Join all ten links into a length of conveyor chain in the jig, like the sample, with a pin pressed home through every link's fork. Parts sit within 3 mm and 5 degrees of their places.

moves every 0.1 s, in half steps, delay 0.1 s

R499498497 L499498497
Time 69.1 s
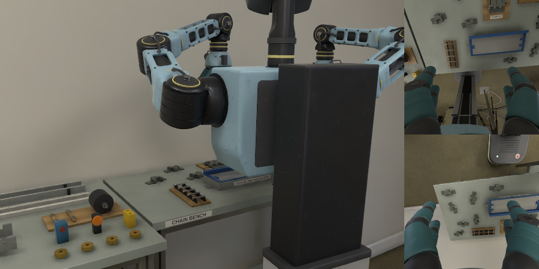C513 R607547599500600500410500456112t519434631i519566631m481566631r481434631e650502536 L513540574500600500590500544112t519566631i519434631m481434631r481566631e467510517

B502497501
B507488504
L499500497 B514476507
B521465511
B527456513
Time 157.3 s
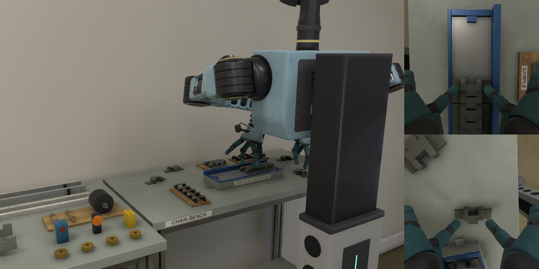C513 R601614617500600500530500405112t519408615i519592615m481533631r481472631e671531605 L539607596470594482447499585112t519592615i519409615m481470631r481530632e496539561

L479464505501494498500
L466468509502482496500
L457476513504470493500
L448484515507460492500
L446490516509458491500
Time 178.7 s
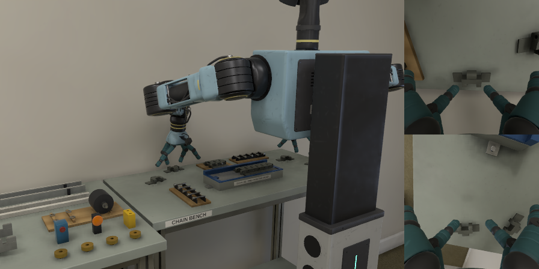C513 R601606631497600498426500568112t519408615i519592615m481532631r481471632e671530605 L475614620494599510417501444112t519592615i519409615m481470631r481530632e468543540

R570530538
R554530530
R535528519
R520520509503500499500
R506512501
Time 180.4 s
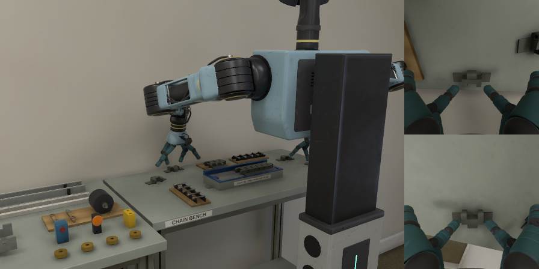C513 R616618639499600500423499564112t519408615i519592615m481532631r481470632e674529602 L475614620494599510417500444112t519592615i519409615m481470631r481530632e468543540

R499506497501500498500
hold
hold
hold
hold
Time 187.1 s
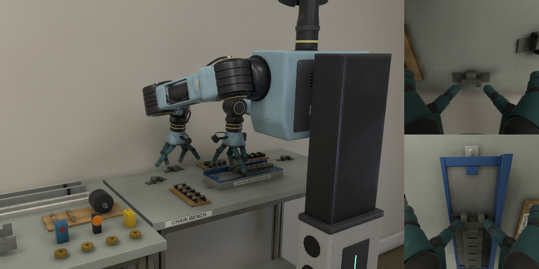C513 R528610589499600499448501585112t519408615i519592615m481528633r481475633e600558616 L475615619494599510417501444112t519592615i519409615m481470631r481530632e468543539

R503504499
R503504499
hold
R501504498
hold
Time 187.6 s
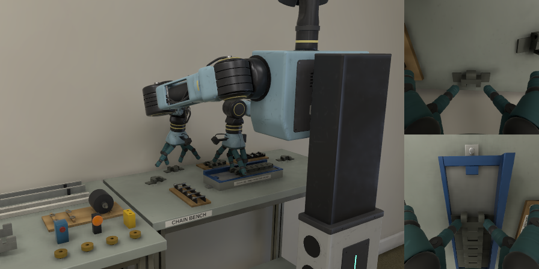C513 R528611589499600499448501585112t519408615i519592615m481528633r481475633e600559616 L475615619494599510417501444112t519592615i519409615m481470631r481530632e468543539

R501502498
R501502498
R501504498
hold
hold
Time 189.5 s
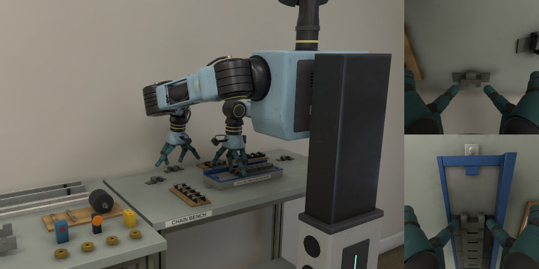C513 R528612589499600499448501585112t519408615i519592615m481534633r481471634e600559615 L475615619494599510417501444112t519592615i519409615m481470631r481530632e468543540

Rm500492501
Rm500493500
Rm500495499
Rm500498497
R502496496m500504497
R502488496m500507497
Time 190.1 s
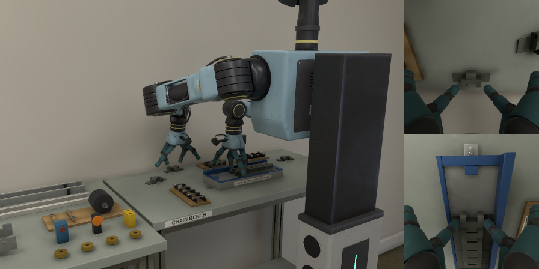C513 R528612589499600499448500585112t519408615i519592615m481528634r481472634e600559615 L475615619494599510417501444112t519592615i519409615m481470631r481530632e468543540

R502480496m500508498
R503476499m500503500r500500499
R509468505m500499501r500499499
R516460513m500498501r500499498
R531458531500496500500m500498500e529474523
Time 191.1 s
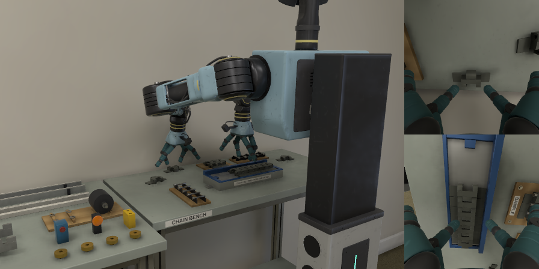C513 R537602599499600499439500579112t519408615i519592615m481533631r481471632e611553621 L475615619494599510417501444112t519592615i519409615m481470631r481530632e468543539

R566498570501452498500
R569500570501452498500
R569502570501454498500
R568504571500454500500
R568506571500454500500
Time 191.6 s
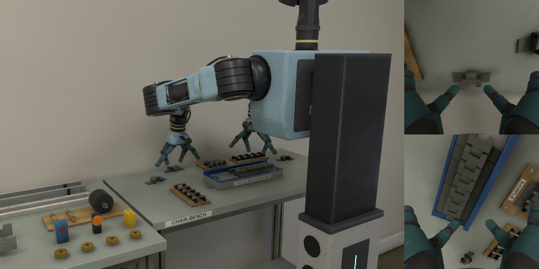C513 R552601614500600499415500552112t519408615i519592615m481533631r481471632e628548624 L475615620494599510417501444112t519592615i519409615m481470631r481530632e468543539

R568506571502452501500
R568508571503452499500e559472491
R567508569503452499500
R567508569501454498500
R567510569501454498500
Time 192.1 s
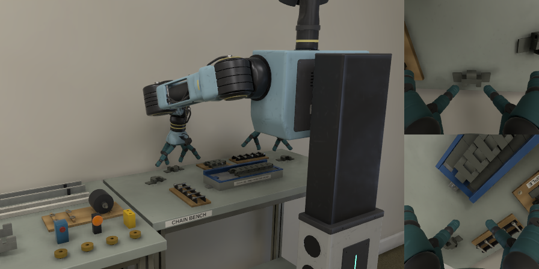C513 R566603630499600499402499519112t519408615i519592615m481533631r481471632e642542622 L475614620494599510417501444112t519592615i519409615m481470631r481530632e468543540

R566512570500454500500
R565514569502452501500
R565516569502452501500
R567518569503452499500
R566522568503456499500
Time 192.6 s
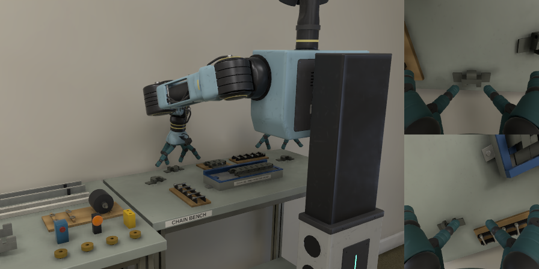C513 R580606646499600499401499484112t519408615i519592615m481533631r481471632e652539619 L475615620494599510417501444112t519592615i519409615m481470631r481530632e468543540

R560524565503462499500
R551528553503476499500
R541528543
R526526523
R514520512
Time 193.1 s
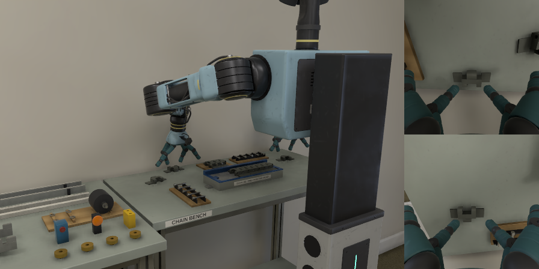C513 R593612659499600499408499461112t519408615i519592615m481533631r481471632e655539617 L475615620494599510417501444112t519592615i519409615m481470631r481530632e468543540

R505510503500500500500
hold
R499500497
hold
hold
hold
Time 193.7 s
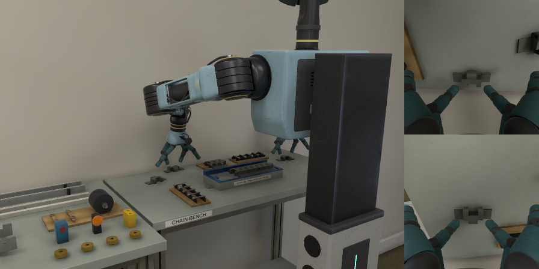C513 R595615661499600499408499460112t519408615i519592615m481533631r481471632e654539617 L475615620494599510417501444112t519592615i519409615m481470631r481530632e468543540

R499500497
R499504497
R499512497
R499516497
R499520497503500499500
R499520497
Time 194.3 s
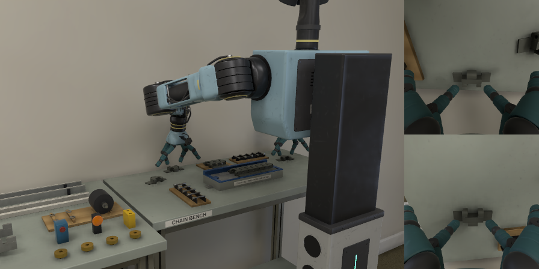C513 R595617661499600499408499460112t519408615i519592615m481533631r481471632e654540617 L475615620494599510417501444112t519592615i519409615m481470631r481530632e468543540

R499516497
R497510496
hold
R500502496
hold
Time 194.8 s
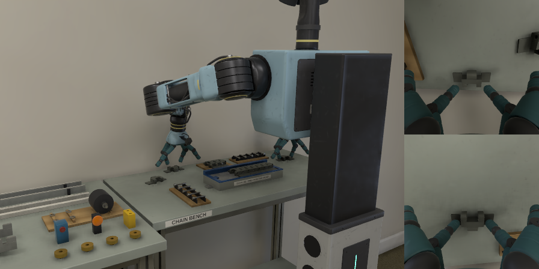C513 R594620661500600500408500460112t519408615i519592615m481533631r481471632e653541617 L475615620494599510417501444112t519592615i519409615m481470631r481530632e468543540

hold
hold
Rm500491500r500508500
Rm500487500r500513500
Rr500513500
Rm500486499r500514499
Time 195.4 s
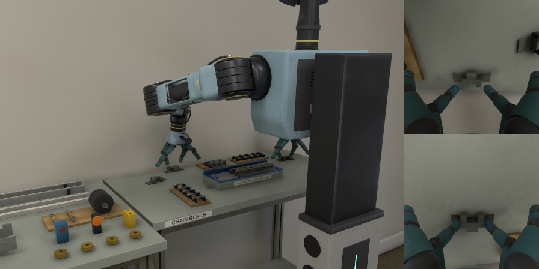C513 R594620661500600500408500460112t519408615i519592615m481528632r481475632e653541617 L475615620494599510417501444112t519592615i519409615m481470631r481530632e468543540

Rm500484498r500516497
Rm500484497r500515497
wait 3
R499492497
R499484497
R498466495
R495452488500502500500
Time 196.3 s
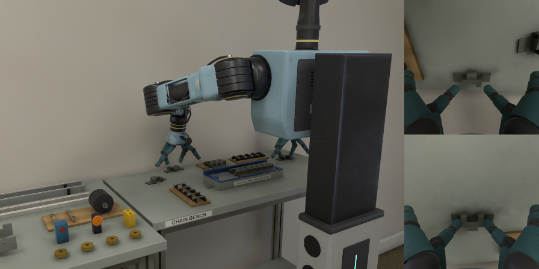C513 R594618661500600500408500460112t519408615i519592615m481528633r481475634e654541617 L475615620494599510417500444112t519592615i519409615m481470631r481530632e468543540

R488438473500510500500e511476501
R478432456500522500500
R465438440500532500500
R454448429500540500500
R446462423498544499500
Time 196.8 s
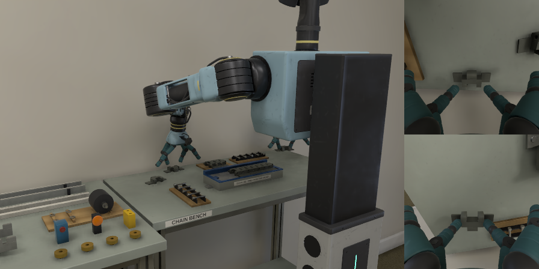C513 R590606653500600501404500473112t519408615i519592615m481528633r481475634e657537616 L475614620494599510417501444112t519592615i519409615m481470631r481530632e468543539

R441470420498546499500
R438478421498546499500
R436484422499546502500
R433488422499546502500
R433492422499546502500
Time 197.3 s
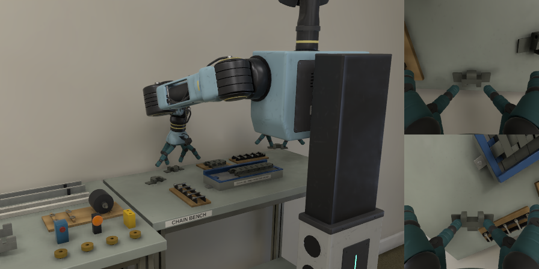C513 R578601637500600501400500507112t519408615i519592615m481528633r481475634e652538619 L475615620494599510417500444112t519592615i519409615m481470631r481530632e468543540

R430492423500544500500
R431494421500544500500
R431496421500544500500e431520517
R430496423499546502500
R429498425499546502500
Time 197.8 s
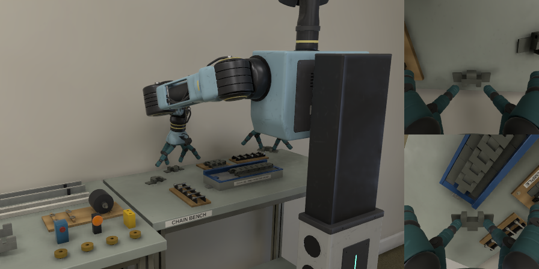C513 R563600621501600501408500539112t519408615i519592615m481528633r481475634e640543623 L475614620494599510417501444112t519592615i519409615m481470631r481530632e468543540

R429500425499546502500
R428500427500546500500
R427500428500546500500
R426502430500544500500
R429504429500544500500
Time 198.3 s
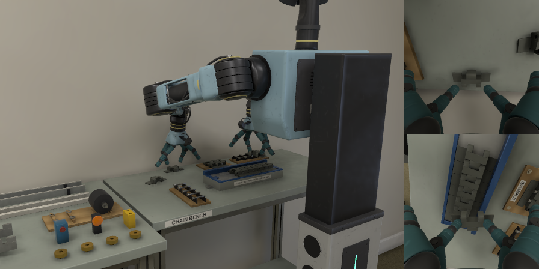C513 R547600606501600501427501568112t519408615i519592615m481528633r481475634e622549624 L475615620494599510417501444112t519592615i519409615m481470631r481530632e468543540

R428506431501540503500
R427508433501536503500e412518477
R425512436501524503500e414512474
R428516440
R437522449
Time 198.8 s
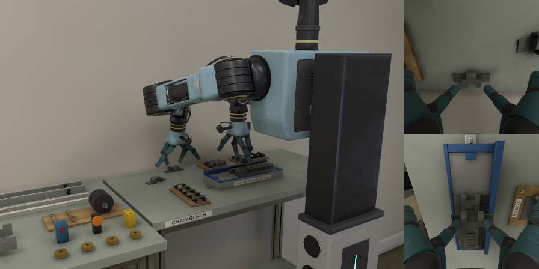C513 R531602591502600501447501585112t519408615i519592615m481528633r481475634e603554619 L475615619494599510417501444112t519592615i519409615m481470631r481530632e468543539

R450524461
R470524477
R485520490
R496512495
R501506498
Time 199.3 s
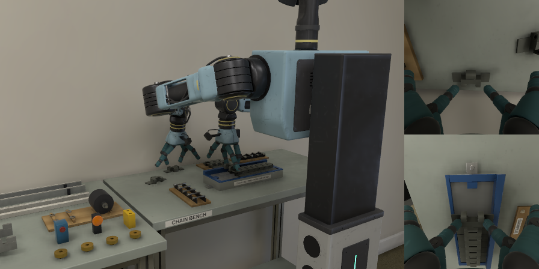C513 R522607585501600501448500585112t519408615i519592615m481528633r481475634e592556614 L475615619494599510417501444112t519592615i519409615m481470631r481530632e468543540

hold
hold
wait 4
R504498500
hold
hold
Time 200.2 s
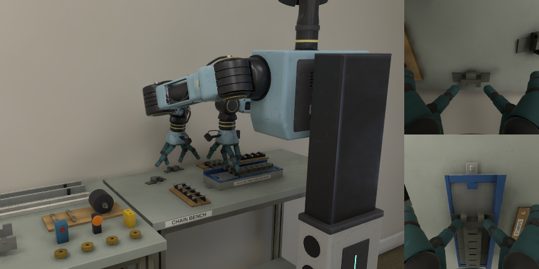C513 R522607585501600501448500585112t519408615i519592615m481528633r481475634e592556614 L475615619494599510417501444112t519592615i519409615m481470631r481530632e468543540

hold
R501500498
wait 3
R503500499498500499500
hold
hold
R503500499
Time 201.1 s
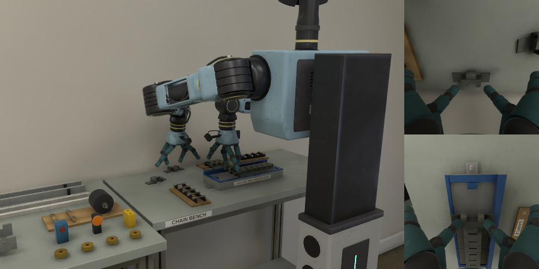C513 R522607585501600500448501585112t519408615i519592615m481528633r481475634e592556614 L475615619494599510417501444112t519592615i519409615m481470631r481530632e468543540

R503502499
R503504499
hold
R503504499
hold
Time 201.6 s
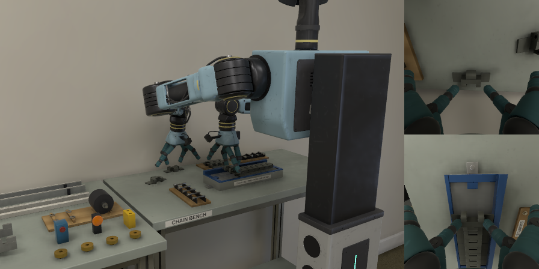C513 R522608585501600500448501585112t519408615i519592615m481528633r481475634e593556614 L475615619494599510417501444112t519592615i519409615m481470631r481530632e468543540

R501504498
R501506498
R501508498
R503508499
R503508499
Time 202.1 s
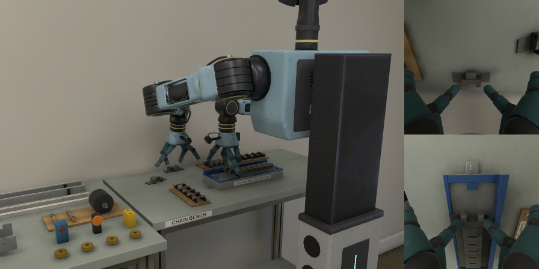C513 R522610585502600500448501585112t519408615i519592615m481528633r481475634e593557613 L475615619494599510417501444112t519592615i519409615m481470631r481530632e468543540

R503506499
R501506498
hold
R501504498
hold
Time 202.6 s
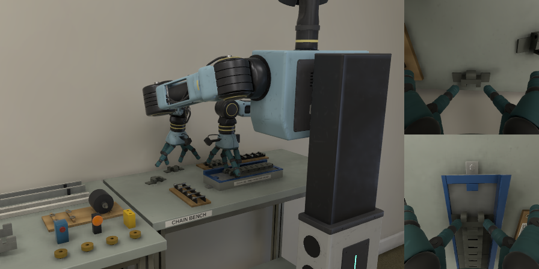C513 R522611585501600500448501585112t519408615i519592615m481528633r481475634e593558613 L475615619494599510417501444112t519592615i519409615m481470631r481530632e468543540

R503504499
hold
R503504499
hold
R503502499
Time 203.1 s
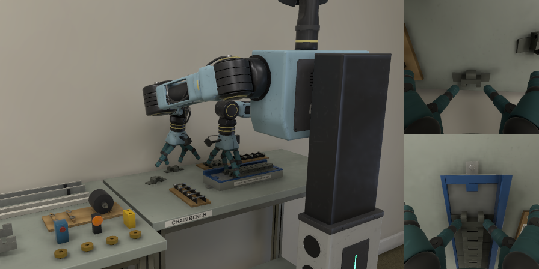C513 R522612585502600500448501585112t519408615i519592615m481528633r481475634e593558613 L475615619494599510417501444112t519592615i519409615m481470631r481530632e468543540

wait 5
Rm500508500r500495500
Rm500512500r500492500
Rm500515499r500490500
Rm500508499r500495499
Rm500500499r500500499
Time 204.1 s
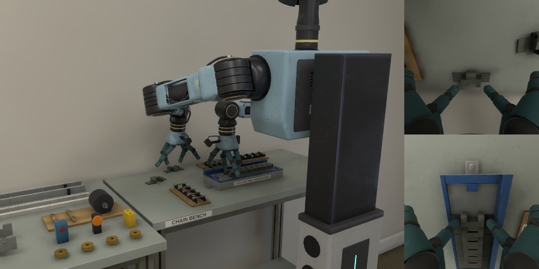C513 R522612585502600500448501585112t519408615i519592615m481535633r481469634e593558613 L475615619494599510417501444112t519592615i519409615m481470631r481530632e468543540

Rm500497499r500504499
Rm500493499
R501500498
Rm500498500r500501499
Rm500501500
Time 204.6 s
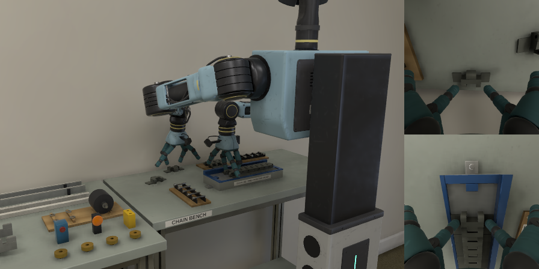C513 R522612585501600500448501585112t519408615i519592615m481531632r481470633e593558613 L475615620494599510417501444112t519592615i519409615m481470631r481530632e468543540

hold
hold
R503492499r500499499
R503486499
R503482499
R503482499
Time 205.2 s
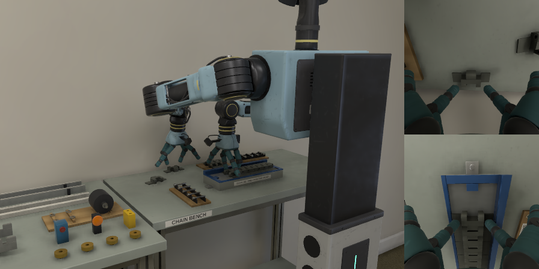C513 R522611585501600500448501585112t519408615i519592615m481532632r481470631e593558613 L475615619494599510417501444112t519592615i519409615m481470631r481530632e468543540

R504478502
R508472507
R513466514
R520464522500498500500
R526468532500486500500
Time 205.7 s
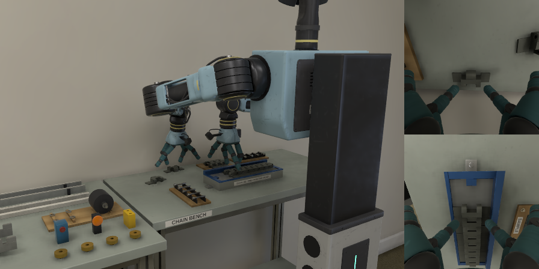C513 R523606586501600500448501585112t519408615i519592615m481532632r481470631e594556614 L475615619494599510417501444112t519592615i519409615m481470631r481530632e468543540

R528474540500472500500
R530480546500462500500
R529484548500456500500
R528490549500456500500
R527492551500456500500e534474521
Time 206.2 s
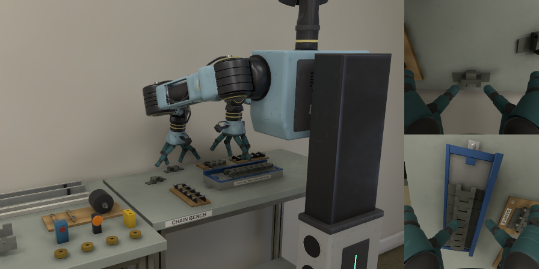C513 R529601596501600500429501571112t519408615i519592615m481532632r481470631e600552619 L475615619494599510417501444112t519592615i519409615m481470631r481530632e468543539

R526494553500456500500
R525496555500456500500
R523496554500456500500
R522498555500456500500
R521500553500456500500
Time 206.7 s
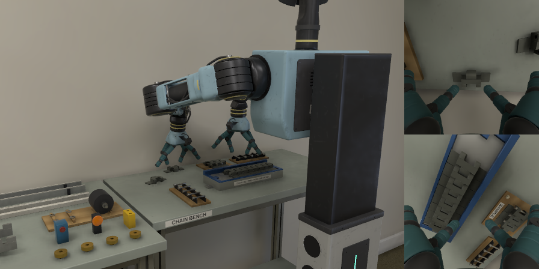C513 R534600608500600500410500544112t519408615i519592615m481532632r481470631e608548623 L475615620494599510417501444112t519592615i519409615m481470631r481530632e468543539

R520502554502456501500
R520502554502456501500
R519502553502456501500
R519502553500456500500
R519504553500456500500
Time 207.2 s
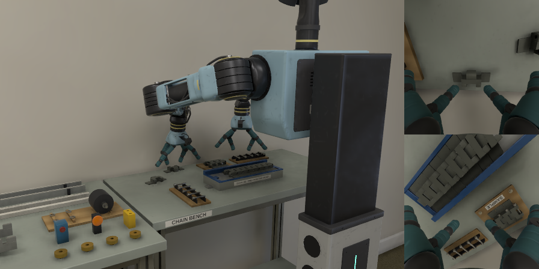C513 R538600620500600500401500512112t519408615i519592615m481532632r481470631e614545625 L475615620494599510417501444112t519592615i519409615m481470631r481530632e468543539

R518506555500456500500
R516508554500456500500
R516508554500456500500
R514510553502456501500
R514510553502456501500
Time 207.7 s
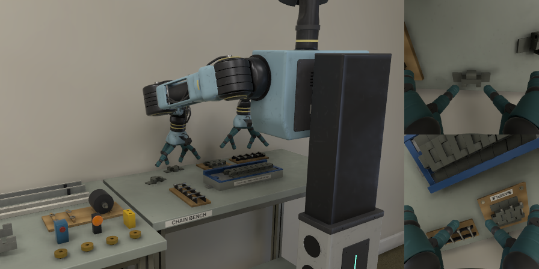C513 R542602632500600499402500479112t519408615i519592615m481532632r481470631e618543625 L475615620494599510417501444112t519592615i519409615m481470631r481530632e468543539

R511514554502456501500
R510516553500462500500
R507520549500470500500
R503520540500482500500
R502520530
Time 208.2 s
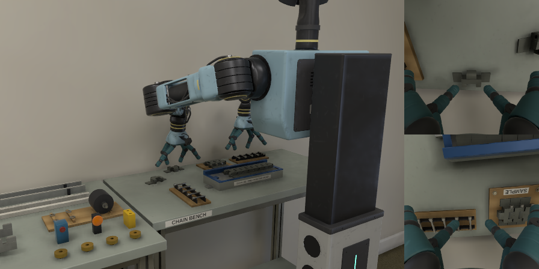C513 R544605642500600499412499453112t519408615i519592615m481532632r481470631e618543626 L475615620494599510417501444112t519592615i519409615m481470631r481530632e468543539

R498514520
R499510511
hold
R500502500502500501500
hold
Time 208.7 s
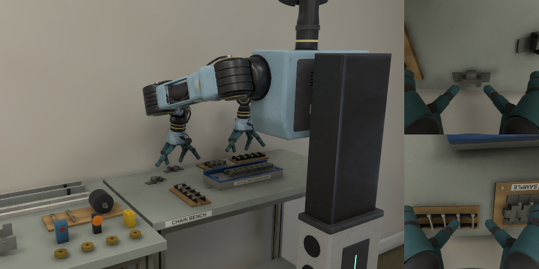C513 R543608647500600499413499450112t519408615i519592615m481532632r481470631e616544625 L475615620494599510417501444112t519592615i519409615m481470631r481530632e468543539

hold
hold
hold
R501498498
hold
hold
Lm500497500r500503500
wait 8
L501502498
L501506498
L502512496
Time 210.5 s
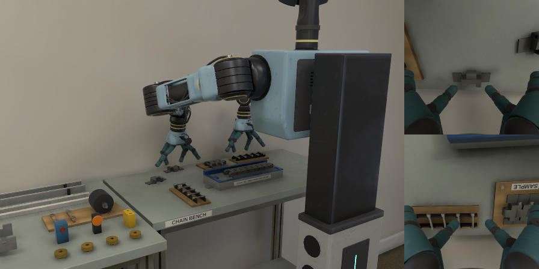C513 R543609647500600499413499450112t519408615i519592615m481532632r481470631e616544625 L475615620494599510417501444112t519592615i519409615m481467631r481532631e468543539

L502516496
L504520497
L504520497
L502516496
L501512498
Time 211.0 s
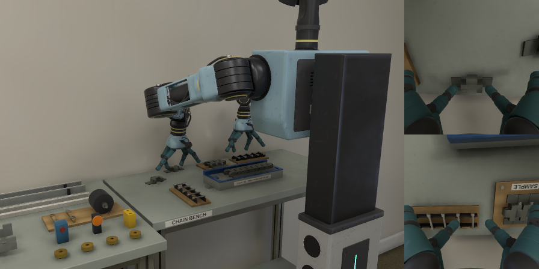C513 R543609647500600499413499450112t519408615i519592615m481532632r481470631e616544625 L475619620494599510417501444112t519592615i519409615m481467631r481532631e469544540

hold
hold
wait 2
Lm500513500r500486500
hold
Lm500513500r500486500
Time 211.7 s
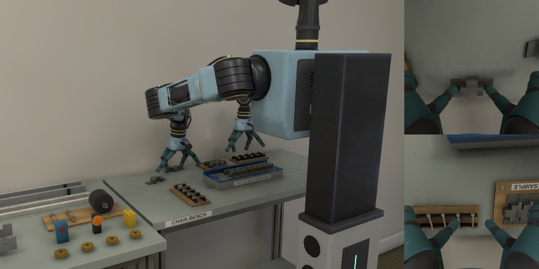C513 R543609647500600499413499450112t519408615i519592615m481532632r481470631e616544625 L475620620494599510417501444112t519592615i519409615m481469631r481530632e470545540

Lm500514499r500485498
Lm500515498r500484497
R499498497
hold
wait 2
L499498497
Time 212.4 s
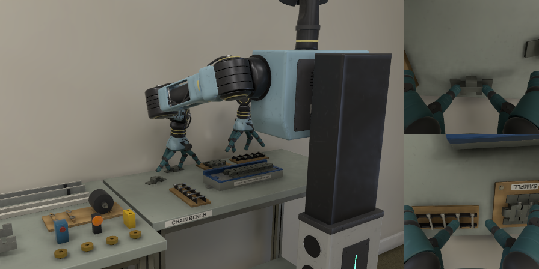C513 R543608647500600499413499450112t519408615i519592615m481532632r481470631e616544625 L475620620494599510417501444112t519592615i519409615m481473633r481526633e470545540

L499494497
L500488496
L502480496
L504472493
L506466489499502502500
L509464484499512502500
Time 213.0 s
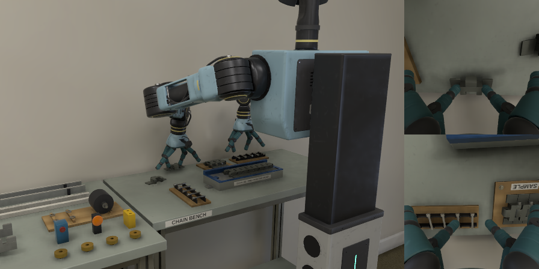C513 R543608647500600499413499450112t519408615i519592615m481532632r481470631e616544625 L475616619494599510417501444112t519592615i519409615m481473633r481525633e469544539

L511464481500528500500
L512466477500550500500
L513468475500566500500
L516472475500576500500
L519474474498580499500
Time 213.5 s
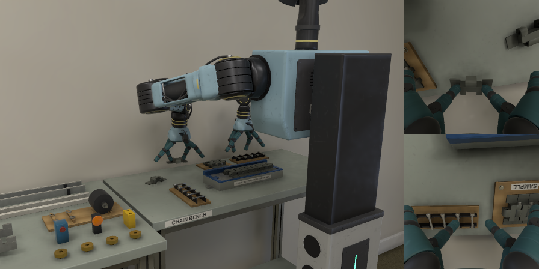C513 R543608647500600499413499450112t519408615i519592615m481532632r481470631e616544625 L477609615496599512404500472112t519592615i519409615m481473633r481525633e464540535

L520476472498582499500
L520478472498582499500
L522478473500580500500
L522480473500580500500
L524480472500580500500
